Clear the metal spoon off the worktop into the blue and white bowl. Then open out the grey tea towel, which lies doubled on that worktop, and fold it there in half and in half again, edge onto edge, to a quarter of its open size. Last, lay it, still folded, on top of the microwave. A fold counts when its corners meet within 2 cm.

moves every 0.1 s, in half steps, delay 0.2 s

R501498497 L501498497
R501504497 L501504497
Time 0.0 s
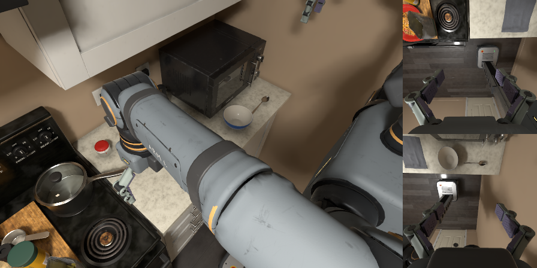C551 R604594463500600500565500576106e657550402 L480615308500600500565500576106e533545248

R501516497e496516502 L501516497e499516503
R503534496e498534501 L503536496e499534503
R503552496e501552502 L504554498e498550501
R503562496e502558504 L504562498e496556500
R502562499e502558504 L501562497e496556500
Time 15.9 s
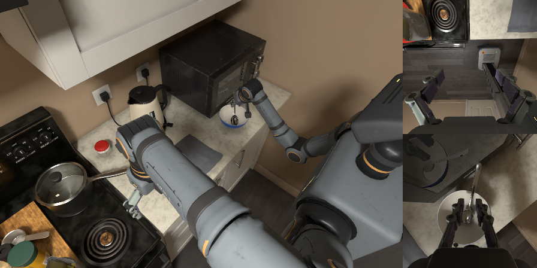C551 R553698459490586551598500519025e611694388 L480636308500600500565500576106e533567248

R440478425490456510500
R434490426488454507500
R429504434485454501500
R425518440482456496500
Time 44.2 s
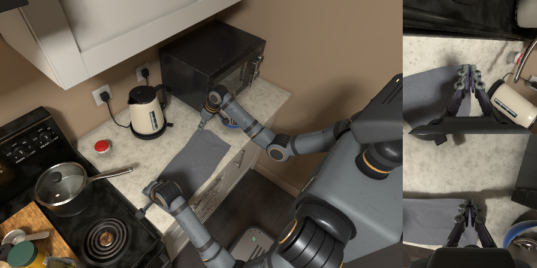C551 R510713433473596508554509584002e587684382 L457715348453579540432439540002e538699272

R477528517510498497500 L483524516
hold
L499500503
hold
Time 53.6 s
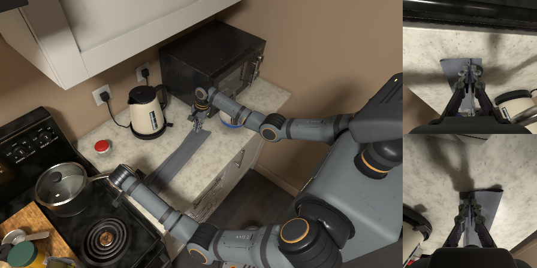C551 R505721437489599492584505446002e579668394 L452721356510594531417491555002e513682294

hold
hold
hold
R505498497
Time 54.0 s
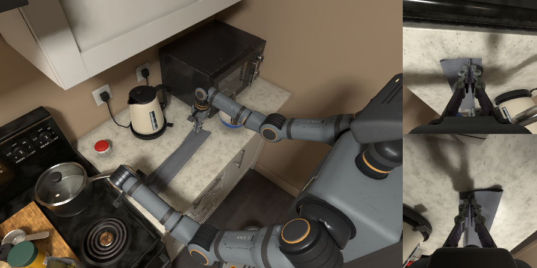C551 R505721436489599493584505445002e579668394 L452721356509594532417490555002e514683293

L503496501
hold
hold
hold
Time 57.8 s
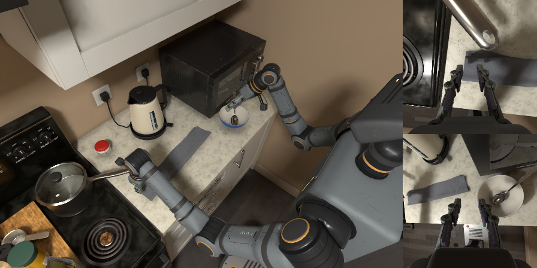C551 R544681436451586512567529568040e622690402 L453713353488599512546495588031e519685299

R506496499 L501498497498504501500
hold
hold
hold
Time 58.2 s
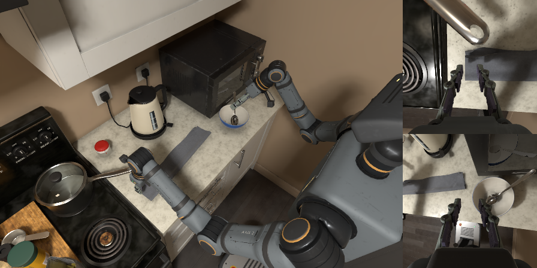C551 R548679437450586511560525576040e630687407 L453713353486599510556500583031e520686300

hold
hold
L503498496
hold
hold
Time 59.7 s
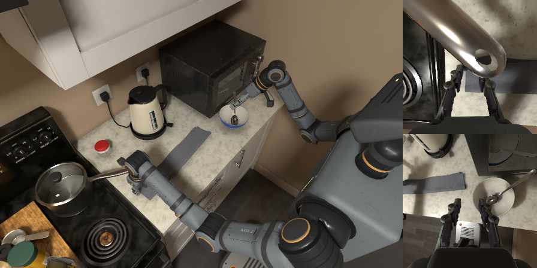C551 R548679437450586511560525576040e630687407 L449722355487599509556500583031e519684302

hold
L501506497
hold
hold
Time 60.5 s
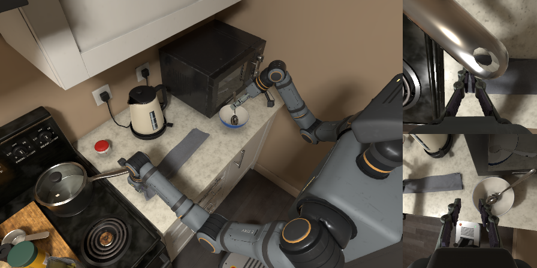C551 R548679437450586511560525576040e630687407 L449722356485598510556500583004e520685301

L508486507499500498500
L516464517
L522440529500498500500
L528426535
L531420540504496503500
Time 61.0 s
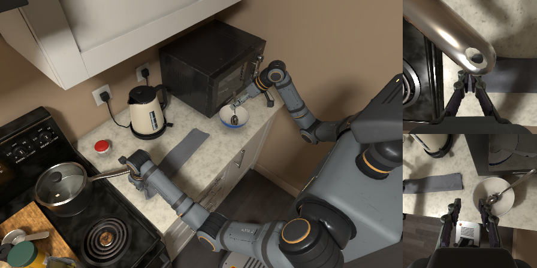C551 R548679437450586511560525576040e630687407 L450720357486598510556500583003e520685302

L535420545505498504500
L540418554506498508500
L546416561508500511500
L553416569511500512500
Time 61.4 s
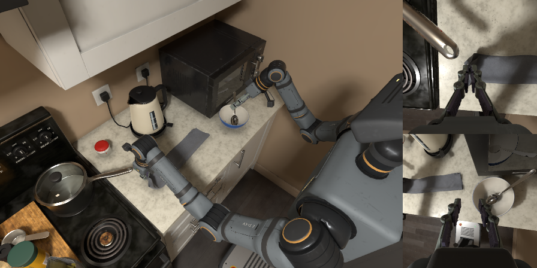C551 R548679437450586511560525576040e630687407 L455707364484598511554499584003e521683308

L556418575511500512500
L559426582507500505500
L560438588503500496500
L560456592496500484500
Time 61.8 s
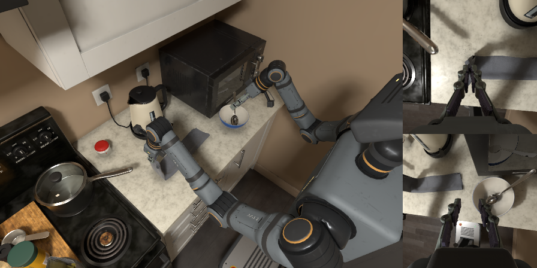C551 R548679437450586511560525576040e630687407 L463693376477596517554498584003e528681318

L561472594490502473500
L560490595487502466500
L559504593490504464500
L557522585497502465500
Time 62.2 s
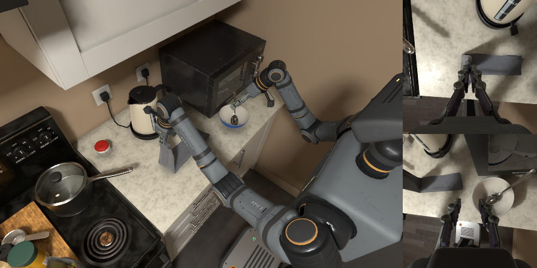C551 R548679437450586511560525576040e630687407 L473686392486598514554496584003e531671330

L552534577506502469500
L549546567515500472500
L545552564521500475500
L544558561525500478500
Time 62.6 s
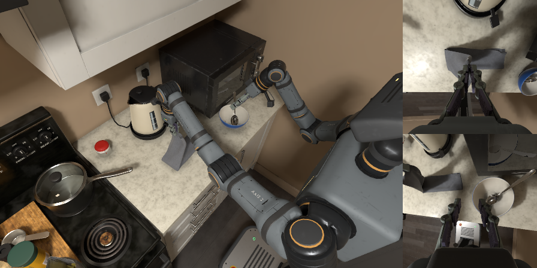C551 R548679437450586511560525576040e630687407 L482690407505599510554489583003e527656337

L541560560527500479500
L539558552531500481500
L532554544532498483500
L528550535533498485500
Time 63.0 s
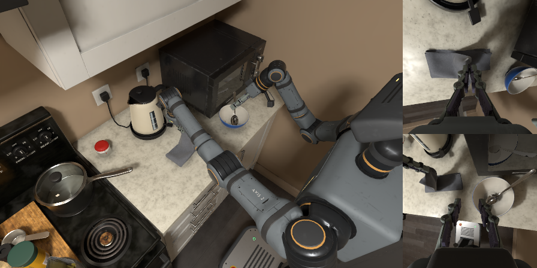C551 R548679437450586511560525576040e630687407 L490700418517596522552472581003e526653338

L523548531534500487500
L521548527536500487500
L520550525539502488500
L521550523541500487500
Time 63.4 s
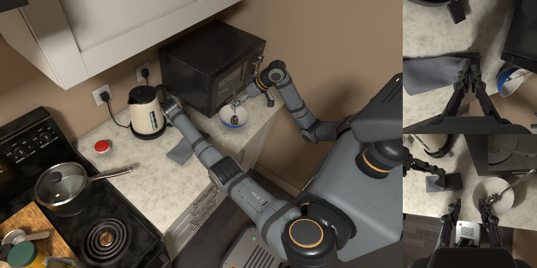C551 R548679437450586511560525576040e630687407 L495708425525589538549454574003e527658337

L519550524543500486500
L518546522541500487500
L517542518536500487500
L510528510526500493500
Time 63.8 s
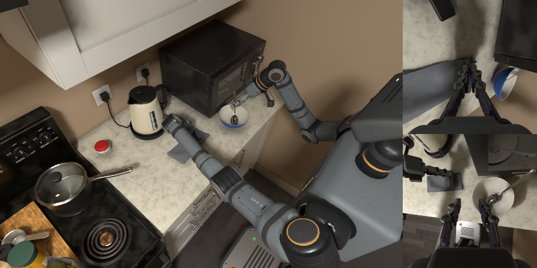C551 R548679437450586511560525576040e630687407 L498717430531576556546436562003e529666333

hold
L500504496506498499500
hold
hold
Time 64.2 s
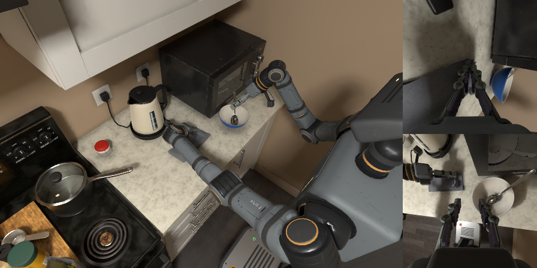C551 R548679437450586511560525576040e630687407 L500721433535567566543426552003e529669331

hold
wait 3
L505486497499500494519
L510474497497500490523
L513460500498500488500
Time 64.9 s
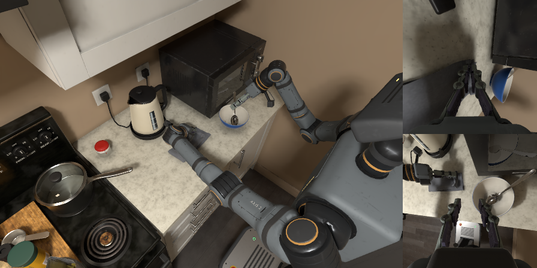C551 R548679437450586511560525576040e630687407 L500722432534566567542426552003e529670330

L514452501498500488516
L509446495
L498442483
L483434459500502504500
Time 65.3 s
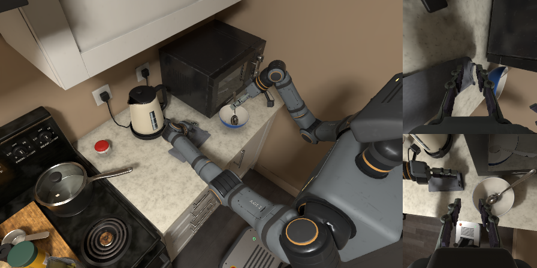C551 R548679437450586511560525576040e630687407 L501717433538565566538424553028e529669331

L470428435499502512500
L463428413492502520500
L460436399483502527500
L459442393474502532500
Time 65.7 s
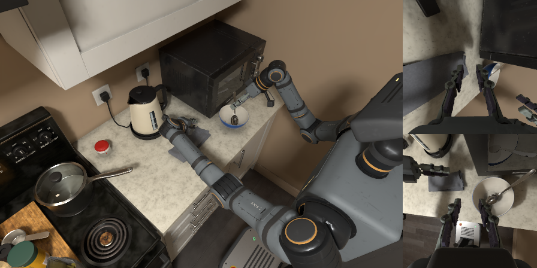C551 R548679437450586511560526576040e630687407 L499706429538565565538425553028e530673328

R499500498 L458446391470502534500
R482510496501498497500 L457448389473502535500
R460524494503496496500 L456450387476500535500
R434538490505496493500 L454456384483498536500
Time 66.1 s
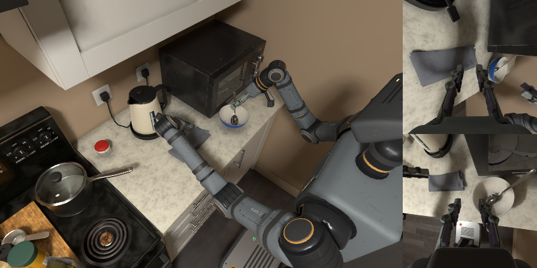C551 R548679437450586511560525576040e630687407 L492696412526578557550439561028e532678324

R415552489505494488500 L455462381487496536500
R400560487505494479500 L456468379495494537500
R395564486504494473500 L457474376497494538500
R392566485503494467500 L458478375499492537500
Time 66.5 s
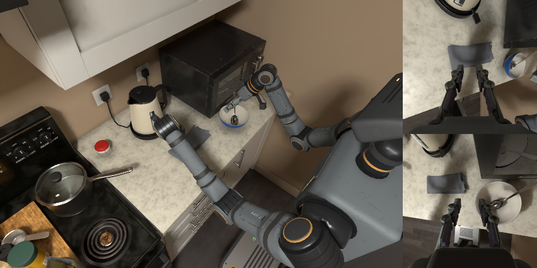C551 R539685437452587511559523578040e615691397 L485689393508587549560457567028e532682320

R394568484503494467500 L457480376497492538500
R410572484500492470500 L458480378492492536500
R430576487498494479500 L457480380488492533500
R460574492495496487500 L460480386485492531500
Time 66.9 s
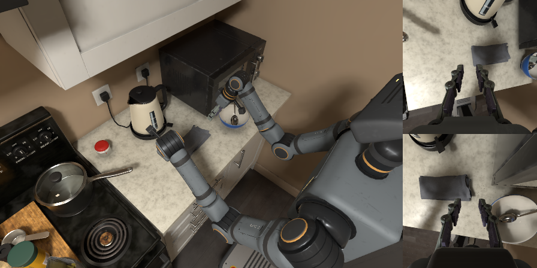C551 R522696435467594509559512580040e593686385 L478684373487586549565470570028e532690307

R480564497494500494500 L461480392484494529500
R495540498 L467482409485496524500
L474486425488496520500
L485492454
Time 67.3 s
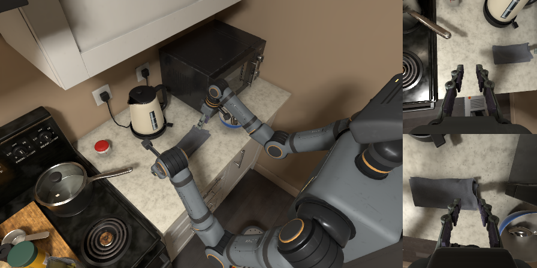C551 R512708433478597506557508582040e586681384 L471681354469585542565487575028e526692290

hold
hold
hold
hold
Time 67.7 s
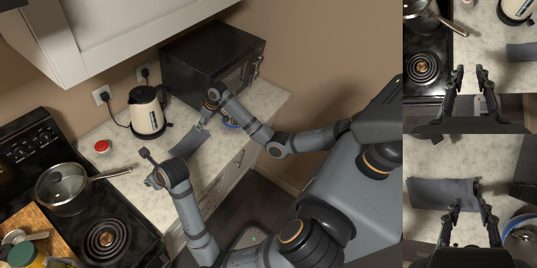C551 R511711433477597505558509581040e586682384 L467680344461584537565497576028e522691278

hold
R508514502505498502500
R514530509508496502503
R515540510511496503503
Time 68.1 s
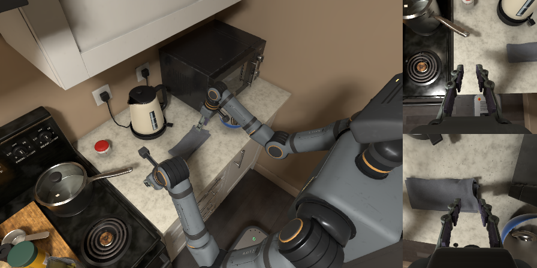C551 R511711433477597506558509581040e586682384 L467680345461584537565497576028e522691278

R511538508508498502503
R506532503
R504530498
R501526497
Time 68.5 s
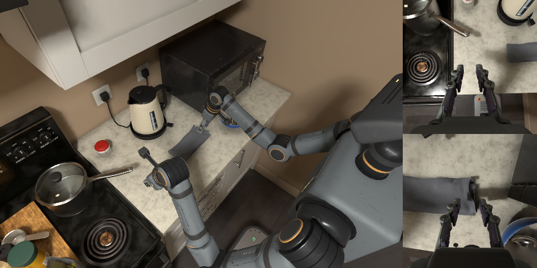C551 R513717435476597510556506583043e589685382 L467680344461584537565497576028e522691278

R501524497
R501518497
hold
hold
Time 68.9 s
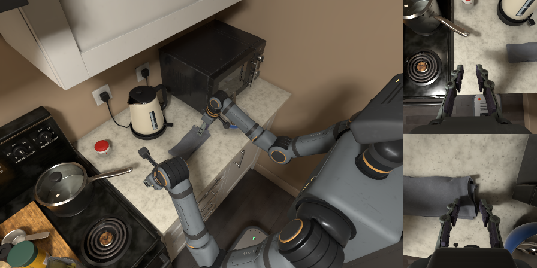C551 R513722435476597510556505583043e590686381 L467680344461584537565497576028e522691278

R502502499500500500460
R502502499500500500460
R502502499500500500460
hold
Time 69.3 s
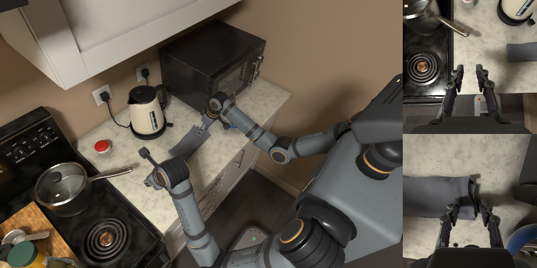C551 R513722435476596511556505583043e590686381 L467680344461584537565497576028e522691278

R504504500500500500490
R505504502500500500490
R504504500500500500490
R504504500502500499490
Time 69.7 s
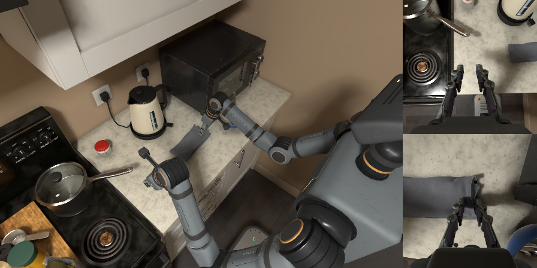C551 R513722435475596511556505583024e590686381 L467680344461584537565497576028e522691278

R503504501502500499490
R503504501502500499493
R503504501499500498492
R504504500499500498495
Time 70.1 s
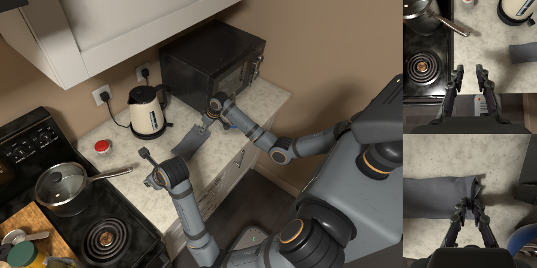C551 R513722435475596511556505583015e590686381 L467680344461584537565497576028e522691278

hold
hold
hold
hold
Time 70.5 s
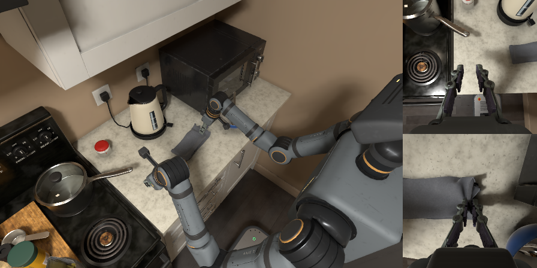C551 R513722435476596511556505583007e590686381 L467680344461584537565497576028e522691278

R502480499499502503500
R501452497498504505500
R500414496498506510500
R499386494498508513500
R501370493497510515500
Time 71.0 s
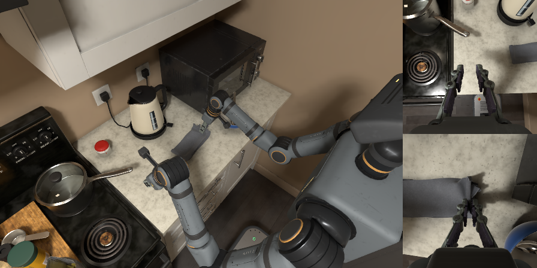C551 R513718435474596510557506582007e590686381 L467680345461584537565497576028e522691278

R499364494497510515500
R497362499501508515500
R496362502505508513500
R494364506509506513500
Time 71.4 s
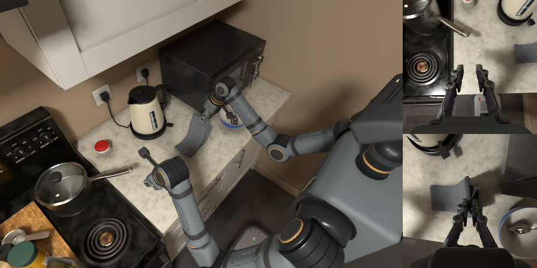C551 R512698434467594511561512578007e588684382 L467680344461584537565497576028e522691278

R493364508514506513500
R493364513520506512500
R492364515524504512500
R491366521527504513500
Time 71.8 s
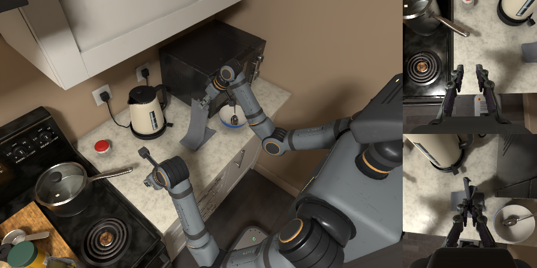C551 R511678434461591516562513577007e582678385 L467680344461584537565497576028e522691278

R488370524530504514500
R482378534533504519500
R475390547535504522500
R467410561536502529500
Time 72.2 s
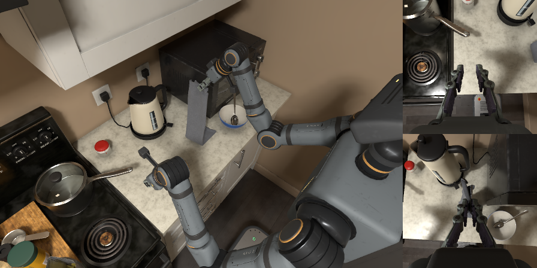C551 R509656438455584530564506577007e576669386 L467680344461584537565497576028e522691278

R462430570535502531500
R458448579534502534500
R458462579532500535500
R462472573529500532500
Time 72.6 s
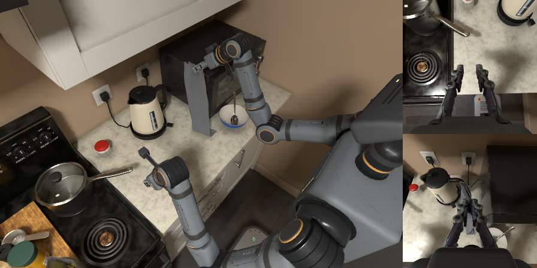C551 R503639448444567548565500576007e574664389 L467680344461584537565497576028e522691278

R468480560524500528500
R481488537516500521500
hold
hold
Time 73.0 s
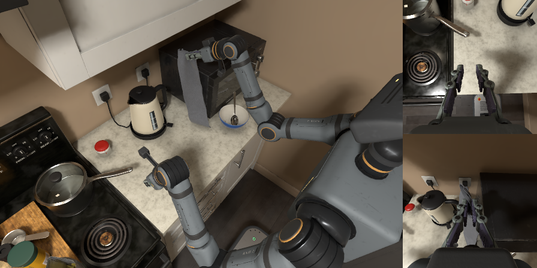C551 R496634460434549557565499576007e576665393 L467680345461584537565497576028e522691278

hold
hold
hold
hold
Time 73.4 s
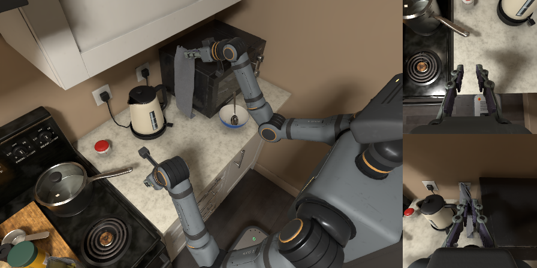C551 R495634461432545558565500576007e578667393 L467680344461584537565497576028e522691278

hold
hold
hold
hold
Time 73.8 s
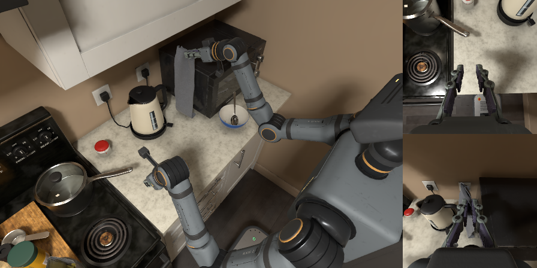C551 R495634461432545558565500576007e578667393 L467680345461584537565497576028e522691278

hold
hold
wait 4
R516494483494500494500
R531488465488500486500
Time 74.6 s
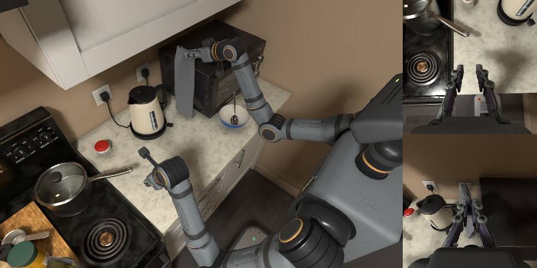C551 R495634461432545558565500576007e578667393 L467680344461584537565497576028e522691278

R548480445482500478500
R557478433477500474500
R554476423473496476500
R547474418474490480500
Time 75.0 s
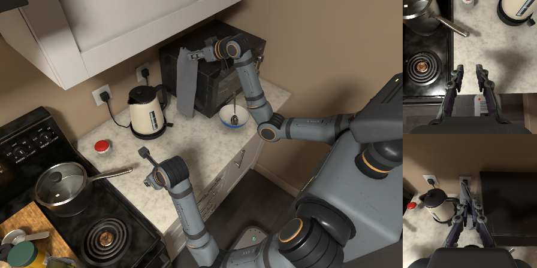C551 R499633457435552555565500576007e576665392 L467680345461584537565497576028e522691278

R526472413473482492500
R511470410473474501500
R495470410472470511500
R485468413474468514500
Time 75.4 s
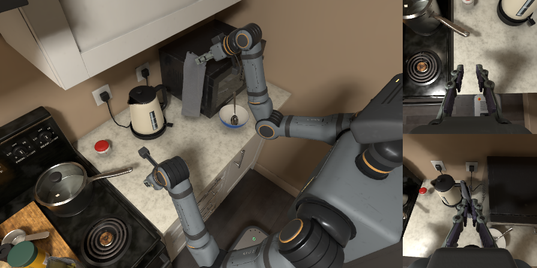C551 R507628442438567542560505580007e573661392 L467680344461584537565497576028e522691278

R477470415473468517500
R471474416473468517500
R468478418471470513500
R463482422472474511500
